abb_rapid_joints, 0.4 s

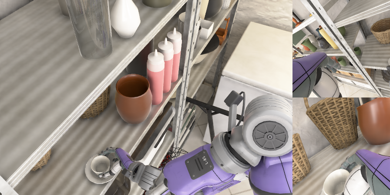R joints 55 4 0 112 -44 -97 95, 573 -343 1152, 81 -18 -56, -21 -98 0, 59, tips 15 10 124, 23 85 126, 6 82 125, -10 43 56. L joints 163 -6 -71 38 87 -114 46, 417 -49 1529, 0 0 -100, -100 0 0, 96, tips 15 12 123, 21 -106 124, 4 -106 125, -13 -107 122. Torso joints 484. Camera 529 129 2024, -16 -64 -75, -97 26 -1
T_ROB_R: MoveAbsJ [55.0,3.6,-0.5,111.9,-43.9,-97.2,94.9], vmax, fine, tool0;
T_ROB_R: g_MoveTo 58.5;
T_ROB_R: Set_thumb [15.3,10.2,124.4];
T_ROB_R: Set_index [22.7,85.3,125.6];
T_ROB_R: Set_middle [6.5,82.2,125.3];
T_ROB_R: Set_ring [-10.2,42.9,55.9];
T_ROB_L: MoveAbsJ [162.8,-5.7,-70.5,37.7,86.6,-114.0,45.6], vmax, fine, tool0;
T_ROB_L: g_MoveTo 96.0;
T_ROB_L: Set_thumb [15.0,12.0,123.1];
T_ROB_L: Set_index [21.1,-105.7,124.2];
T_ROB_L: Set_middle [4.0,-106.2,125.3];
T_ROB_L: Set_ring [-12.5,-106.9,121.5];
Set_torso [484.3];

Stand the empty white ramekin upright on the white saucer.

T_ROB_R: MoveAbsJ [55.0,3.6,-0.5,112.0,-43.9,-97.2,94.9], vmax, fine, tool0;
T_ROB_R: g_MoveTo 59.6;
T_ROB_R: Set_thumb [15.2,9.0,124.5];
T_ROB_R: Set_index [22.8,86.4,125.6];
T_ROB_R: Set_middle [6.5,83.3,125.4];
T_ROB_R: Set_ring [-10.2,43.0,55.9];
